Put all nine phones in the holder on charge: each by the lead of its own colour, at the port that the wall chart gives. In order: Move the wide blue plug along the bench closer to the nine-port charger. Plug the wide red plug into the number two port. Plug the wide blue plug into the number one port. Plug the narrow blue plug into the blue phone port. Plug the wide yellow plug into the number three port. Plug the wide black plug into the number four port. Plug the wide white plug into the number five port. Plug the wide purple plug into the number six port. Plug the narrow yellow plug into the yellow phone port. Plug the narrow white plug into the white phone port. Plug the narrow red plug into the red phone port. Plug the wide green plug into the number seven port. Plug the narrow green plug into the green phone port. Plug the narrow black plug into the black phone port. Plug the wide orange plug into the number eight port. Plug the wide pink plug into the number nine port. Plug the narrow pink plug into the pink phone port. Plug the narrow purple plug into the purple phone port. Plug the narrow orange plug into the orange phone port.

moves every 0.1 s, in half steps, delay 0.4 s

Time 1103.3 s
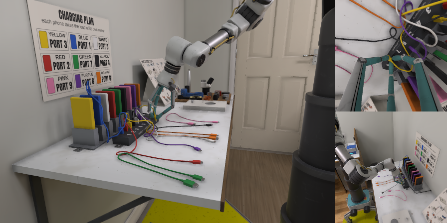C514 R484558469465591521411460523010t500486701i509505700m491505700e586459495

Rt500517494i486492493m514492493
R499502502t500512496i492496496m507496496
R500500500i493497497m507497497
R503498500
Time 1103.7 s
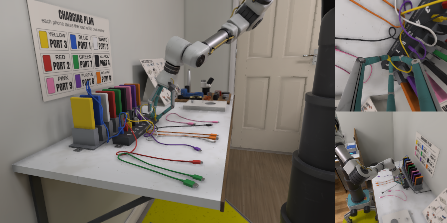C514 R484558469465591521411460523004t500485700i504502699m496502699e586459495

R504498501
R506498499t500510497
R508498499
R508498499
R511498498
R512498497t500510497i491494496m509494496
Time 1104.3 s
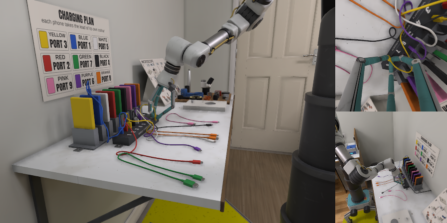C514 R484558469464591521411460523004t500485700i505503699m496503699e586459495

R514498495t500511496i489493495m510493495
R512498497t500512496i488493495m512493495
R514498498t500513496i487492494m513492494
R511498498t500514495i485491493m514491493
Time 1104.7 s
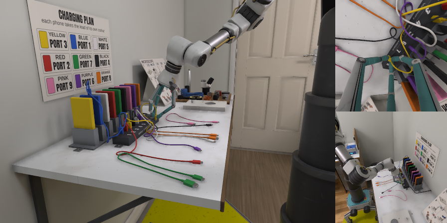C514 R486557469464591521411460523003t500487700i505503699m496503699e587459495

Rt500515495i484490492m515490492
Ri483489492m517489492
Rt500517494i482489491m518489491
Rt500518493i480488490m519488490
